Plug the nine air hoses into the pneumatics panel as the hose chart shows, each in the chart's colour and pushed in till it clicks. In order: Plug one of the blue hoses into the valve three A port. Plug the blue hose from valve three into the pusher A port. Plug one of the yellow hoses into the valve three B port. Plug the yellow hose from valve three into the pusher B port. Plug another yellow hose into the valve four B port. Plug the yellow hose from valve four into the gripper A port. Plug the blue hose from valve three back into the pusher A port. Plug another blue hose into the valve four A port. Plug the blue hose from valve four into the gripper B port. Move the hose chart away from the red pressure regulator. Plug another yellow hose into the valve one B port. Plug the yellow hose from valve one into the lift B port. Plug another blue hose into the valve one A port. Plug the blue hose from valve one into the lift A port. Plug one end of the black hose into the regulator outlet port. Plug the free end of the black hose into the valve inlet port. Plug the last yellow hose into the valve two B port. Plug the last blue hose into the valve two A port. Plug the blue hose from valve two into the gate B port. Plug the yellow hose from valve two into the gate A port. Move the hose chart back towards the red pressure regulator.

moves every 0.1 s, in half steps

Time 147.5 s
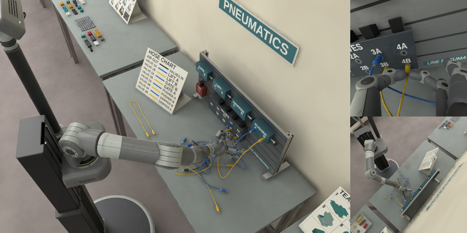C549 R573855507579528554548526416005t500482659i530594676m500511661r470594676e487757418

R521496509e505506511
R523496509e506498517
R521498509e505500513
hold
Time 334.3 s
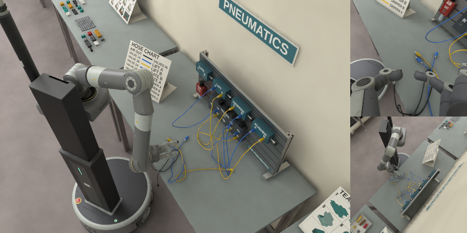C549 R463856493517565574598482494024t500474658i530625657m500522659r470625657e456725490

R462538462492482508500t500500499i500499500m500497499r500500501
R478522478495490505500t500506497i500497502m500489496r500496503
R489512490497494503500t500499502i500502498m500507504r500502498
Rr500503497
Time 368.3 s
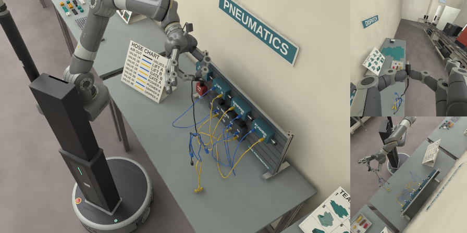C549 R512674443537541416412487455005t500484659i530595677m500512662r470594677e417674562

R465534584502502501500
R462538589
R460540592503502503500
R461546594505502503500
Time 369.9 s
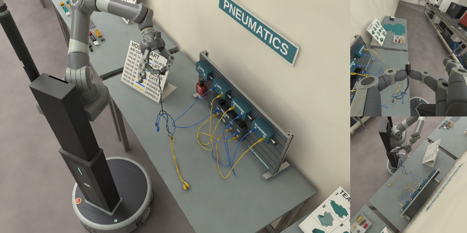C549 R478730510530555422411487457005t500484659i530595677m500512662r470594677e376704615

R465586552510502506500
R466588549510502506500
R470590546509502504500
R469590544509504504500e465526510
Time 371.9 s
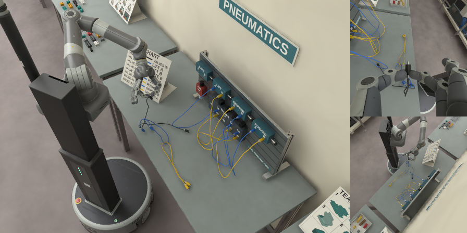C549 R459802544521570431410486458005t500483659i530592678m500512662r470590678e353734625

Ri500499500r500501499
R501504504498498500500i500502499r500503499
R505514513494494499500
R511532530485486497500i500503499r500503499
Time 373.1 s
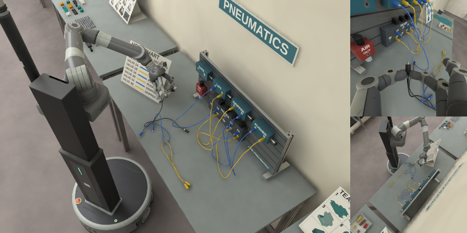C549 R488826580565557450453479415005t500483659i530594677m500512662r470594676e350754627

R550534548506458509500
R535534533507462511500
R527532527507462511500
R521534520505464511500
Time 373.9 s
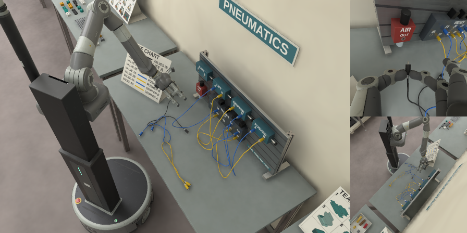C549 R498845591569572491512476404005t500483659i530594677m500512662r470594676e395715619

R497568505497450523500e631478444
R495572503493448524500e626492441
R494574501491450523500e609510449
R496572501490456519500
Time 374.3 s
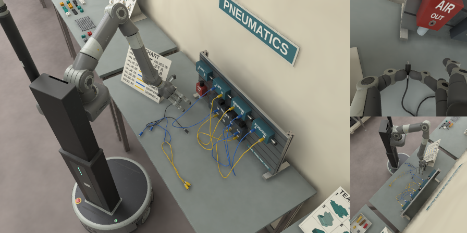C549 R496862593556582510550475417005t500483659i530594677m500512662r470594676e419715609

R498562499493470512500
R499546496497486507500
R499534496
R500526498t500521486m500468475
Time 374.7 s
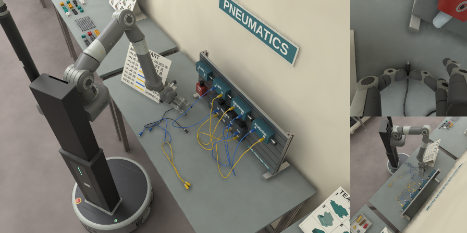C549 R496872593552585513559476423005t500483659i530594677m500512662r470594676e428723607

R500518500t500510494m500484490
Rt500499500m500499500
Rt500498500m500501500
Rt500496500m500503500
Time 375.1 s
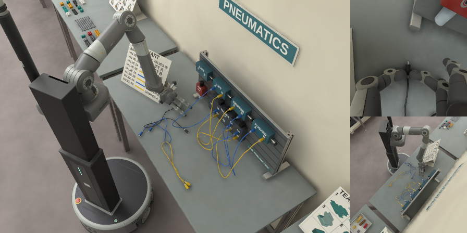C549 R496874593552585513559476423006t500483658i530594677m500512662r470594676e429724607

Rt500495500m500505500
Rt500489501i500511494m500511499r500511494
Rt500488501i500519489r500517491
Rt500488501i500521488m500506498r500517491
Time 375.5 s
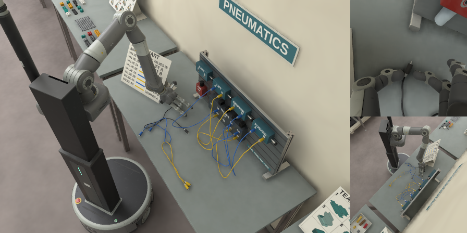C549 R496874593552585513559476423022t500476657i530607670m500522661r470606671e429724607

Rt500490501i500519487m500502499r500516490
Ri500512491r500514489
R496494499502500501500i500508493r500512491
R491480498505500505500i500505496
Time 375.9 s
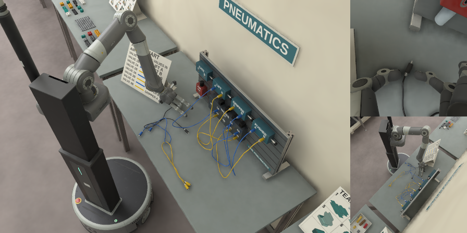C549 R495873593550585515559478422030t500469658i530622659m500523660r470622659e430723606

R488460495510500508500t500501501r500504497
R480444492515500511500t500506500r500501499e524426437
R482446492515500511500t500507500e520432438
R488462493511500510500m500499500
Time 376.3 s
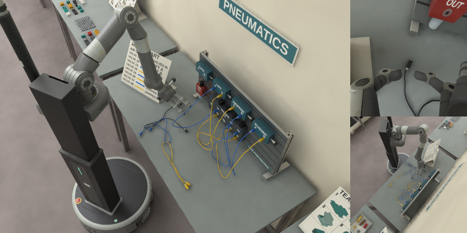C549 R491862592545587523560490421026t500474658i530624657m500523660r470624657e434710595

R495480495508500506500
R498490499
hold
hold
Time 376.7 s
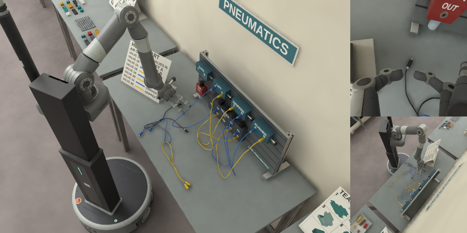C549 R491860592543587525560493421023t500475658i530624657m500522660r470624657e435706590

hold
hold
R504510501503506493500
R508522506505512486500
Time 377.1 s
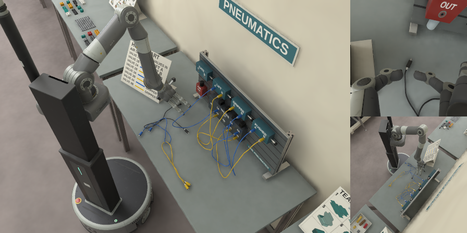C549 R492861592546585525557492419023t500475658i530624657m500522660r470624657e435707591

R513532513508516480500
R517538512508518473500
R514542509507518476500
R510544506504514481500e481580552
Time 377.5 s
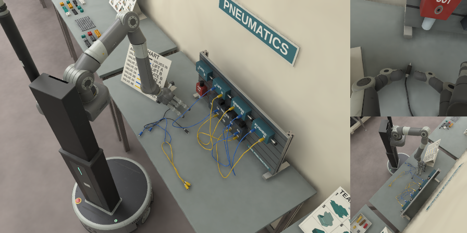C549 R495870594562575522545488412023t500475658i530624657m500522660r470624657e433722603

R505538503501508487500e489562533
R500526502e497536515
R500514500e499518506
Re499508504
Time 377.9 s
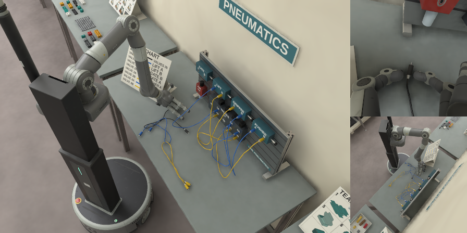C549 R496874594565573521543487411022t500476657i530624657m500522660r470624657e432731607

R500506498500500500500
Rt500502501m500495500
R499504496t500502501
Rt500502501m500495500
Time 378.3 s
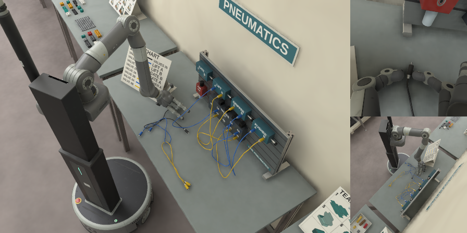C549 R496874594565573521543488410017t500477658i530624657m500518660r470624657e432731607

Rt500503500m500495500
Rt500504500m500495500
Rm500495500
Rt500504501m500495500
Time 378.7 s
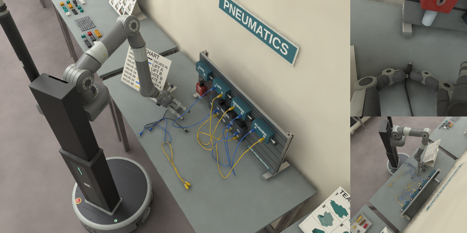C549 R496874594565573521543488410009t500481657i530624657m500513660r470624657e432731607

Rt500504501m500495500
Rt500499500m500499499
Rt500506496i500497502m500487491r500497503
Rt500514491i500494505m500475482r500493506
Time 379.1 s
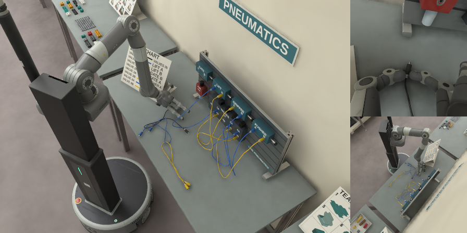C549 R496874594565573521543488410007t500481657i530623659m500512660r470624658e432731607

R500504500t500520487i500493506m500468475
R500500500i500492506m500469476r500492506
R500492500t500522486i500492506m500468476r500492506
R500474502t500523485i500492506r500492506
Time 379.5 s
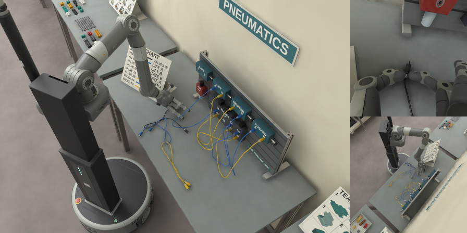C549 R496873594566573521543487411006t500481659i530615665m500510659r470617663e432730607

R500454502i500492505m500469477r500492506e486454493
R500448500t500521485i500492505m500475484r500492505e482450492
R500458500t500520487i500492505m500478487r500492505
R500474500t500512493i500492505m500488495r500492505
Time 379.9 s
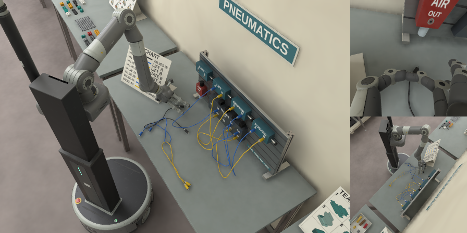C549 R496863594565573521543487411000t500484658i530604672m500502655r470606670e429720606

R500490500t500513492i500492505m500486493r500492505
R500498500t500516490i500494503m500483490r500492505
Rt500518488i500497501m500480487r500495503
Rt500521486m500476483r500498501
Rt500522485i500499500m500475481r500501499
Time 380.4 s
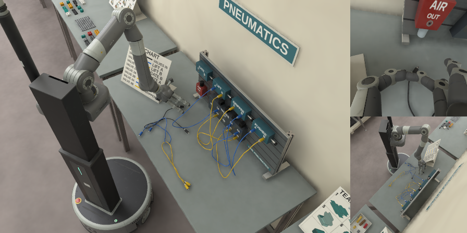C549 R496862594565573521543487411000t500485658i530597675m500502656r470598675e428719605

Rt500519487i500494503m500478484r500497501
R500498498500502500500t500516488i500495502m500481486r500498501
R497496497499510502500t500507493i500508496m500494494r500508495
R494492493499520504500t500494499i500522487m500513502r500517490
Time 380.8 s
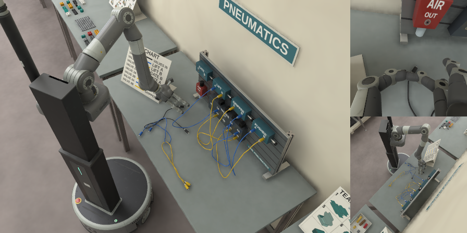C549 R495861593566574517538487408000t500485658i530598675m500503655r470601674e427718605

R489486488500534508500t500487502i500520488m500522505r500524484
R486484485498544511500t500487502i500516489m500521506r500519486
R490488486499548513500t500491501i500514490r500513490
R496496493500540510500t500497499m500505501
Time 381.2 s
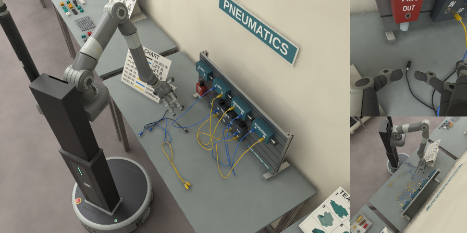C549 R493859590562579497508490401027t500474659i530620661m500524660r470623658e419713608

R506508499499522506500i500507494m500501500
R511512504t500501500m500499500
R507508504
R503504503
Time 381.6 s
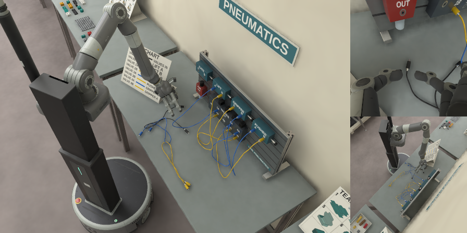C549 R495861591560580493503490401026t500474658i530624657m500523660r470625657e417715610

Rt500501500m500499500
hold
Rt500501500m500499500
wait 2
R512516497
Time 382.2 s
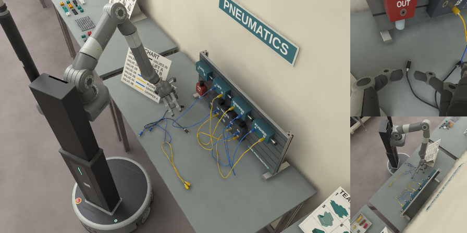C549 R495861591560580493503489401024t500475658i530624657m500522660r470625657e417715610

R524532496
R530546495500502498500e527550508
R526552496e523554511
R512542497e520544506
